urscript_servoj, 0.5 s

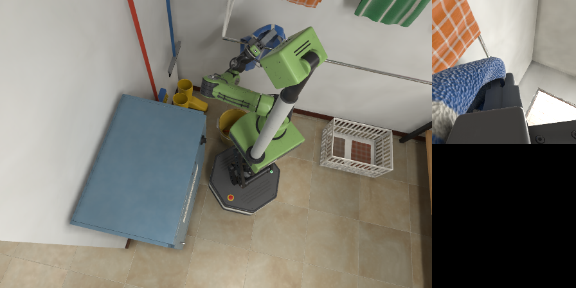R joints -39 92 -54 119 69 26 39, 347 -189 1312, -6 -75 66, -57 57 60, 4. Torso joints 384. Camera -277 591 2282, 28 -25 -93, -54 -84 6
servoj([-0.6864, 1.6094, -0.9490, 2.0728, 1.1968, 0.4620, 0.6892])
rq_move(245)
set_torso([0.384])

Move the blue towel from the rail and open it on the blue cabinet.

servoj([-0.8877, 1.3515, -0.8859, 2.2854, 1.0882, 0.3352, 0.4722])
rq_move(254)
